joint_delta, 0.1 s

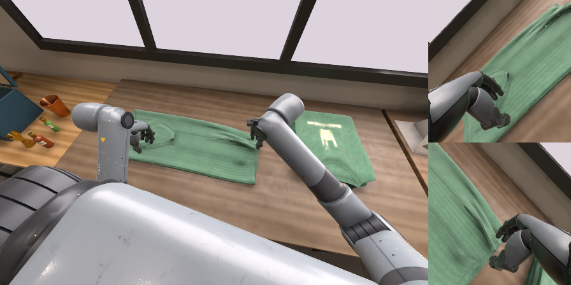R joints 30 25 -46 113 29 -95 42, 488 -23 91, -29 -9 -95, 89 33 -30, 42, tips 17 18 123, 26 75 125, 6 76 124, -15 75 121. L joints -21 7 21 143 23 -103 -11, 318 386 97, -24 0 -97, -97 0 24, 42, tips 17 -17 124, 26 -75 125, 6 -75 124, -15 -75 121. Torso joints 674. Base. Head 20 58. Camera 115 23 615, 50 18 -85, 34 -94 0

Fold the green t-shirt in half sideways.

R501512503503515529456489t500507499i500497499m500499500r500500500 L482539457509531549512492t501495500i500502500m500502500r500500500 B500500500 E499500
